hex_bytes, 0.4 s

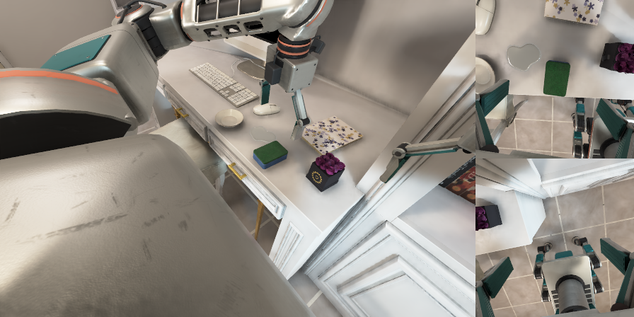R 300 282 146, 0 100 0, 59 0 -81, 144. L 110 336 446, 1 100 8, 43 7 -90, 144. Camera 488, 0 74 67, 100 0 0

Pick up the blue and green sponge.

8008008008008008000007CB81681576D7B4751000
